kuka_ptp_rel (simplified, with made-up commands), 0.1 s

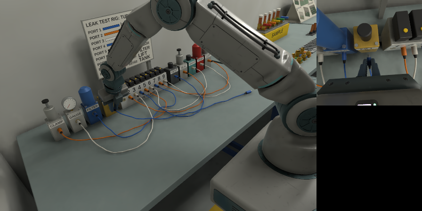R joints -34 44 -20 89 8 25 18, 687 203 907, 42 -1 -91, -3 -100 0, 11. Torso joints 510. Base. Camera -41 506 1353, 68 -51 -52, -65 -75 -12

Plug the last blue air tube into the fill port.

PTP_REL {A1 0.17, A2 0.34, A3 0.07, A4 -0.67, A5 0.02, A6 0.33, A7 -0.02}
GRIP(0.5)
